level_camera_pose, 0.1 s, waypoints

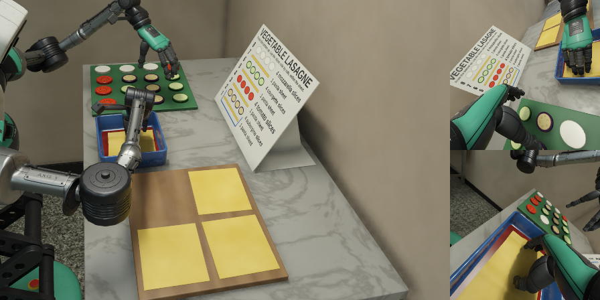R -220 749 1090, 0 100 1, -30 -1 95, 70, tips 15 15 125, 21 95 127, 4 105 125, -12 105 121, -28 82 109. L -183 645 1346, 0 100 0, -86 0 51, 96, tips 15 12 123, 21 -106 124, 4 -106 125, -13 -107 122, -28 -104 102. Base. Camera 771, 4 57 82, 100 -6 0
R445687523500600501470499595070t500500500i500500500m500500500r500500500l500500500 L454661586500600500414500551096t500500500i500500500m500500500r500500500l500500500 B500500500

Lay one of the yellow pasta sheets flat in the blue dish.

R445688523499600502470498595072t501500500i500505499m500499500 L454661587 B500500499
